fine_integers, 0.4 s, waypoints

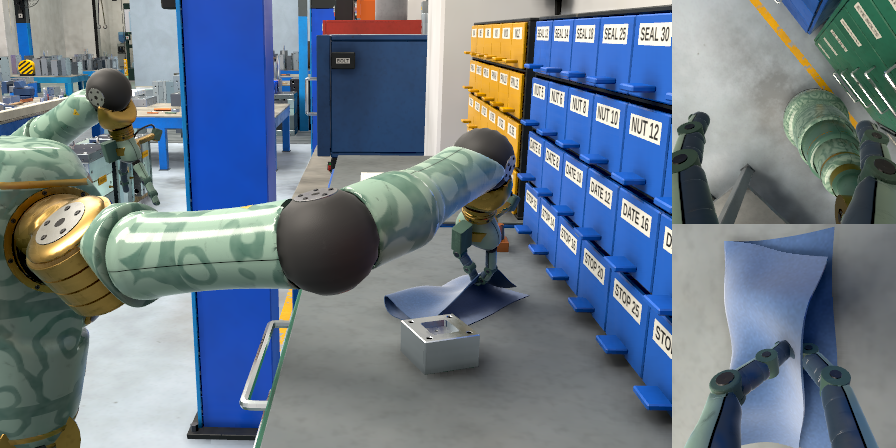R 442 -343 40, 35 27 -90, 7 -96 -26, 0, tips 0 -1 95, 0 3 99. L 299 220 73, 25 5 -97, 1 -100 -5, 83, tips 0 50 96, 0 -49 97. Camera -250 -854 324, 65 72 -25, 74 -67 0
44186,-34282,3998,-28169,-261,-5276,0,0,-54,9528,0,322,9869,29910,22015,7285,-30662,2,-3911,8320,0,4965,9636,0,-4934,9671

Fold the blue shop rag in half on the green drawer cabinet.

44356,-36010,2527,-26405,227,-4910,0,0,2671,6983,0,-3606,4901,29926,22022,7286,-30677,0,-3916,8320,0,4966,9636,0,-4934,9671
